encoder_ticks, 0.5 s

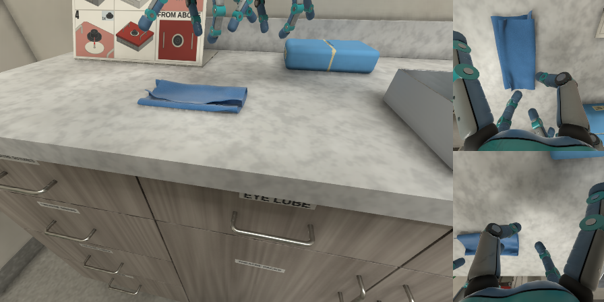R joints 91 21 -69 46 -94 91 11, 602 -91 112, 6 0 -100, -85 -53 -5, 36, tips 0 -25 123, 97 0 107, 0 25 123, -95 0 109. L joints 99 20 -83 57 -81 87 88, 555 37 113, 5 5 -100, 85 53 7, 36, tips 0 24 123, 99 0 106, 0 -25 123, -101 0 104. Torso joints 482. Base. Head 0 39. Camera 165 -1 166, 78 0 -63, 0 -100 0
3087,2287,1263,2576,980,3087,2171,36,0,-25,123,97,0,107,0,25,123,-95,0,109,3172,2278,1099,2694,1123,3033,3044,36,0,24,123,99,0,106,0,-25,123,-101,0,104,482,0,0,2048,2049,2491

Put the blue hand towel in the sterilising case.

3096,2213,1256,2555,991,3111,2392,36,0,-24,123,98,0,107,0,24,124,-96,0,107,3125,2372,1109,2757,1129,3029,2841,36,0,24,123,98,0,107,0,-24,123,-100,0,104,482,2,0,2046,2049,2491
